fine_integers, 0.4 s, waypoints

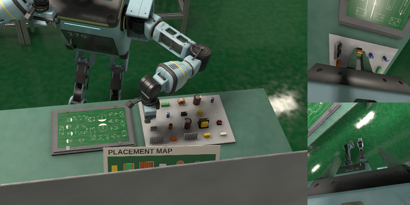R 269 -129 1149, 0 0 -100, 0 -100 0, 110. L 478 378 939, -1 0 -100, -94 -34 1, 12. Base. Camera 1500 529 2267, -64 -8 -76, -19 98 6
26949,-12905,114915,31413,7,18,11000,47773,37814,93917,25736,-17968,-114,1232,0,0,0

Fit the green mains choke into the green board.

26946,-12911,114916,31423,9,16,11000,53254,28247,93401,25822,-17888,-22,15,-13,19,1
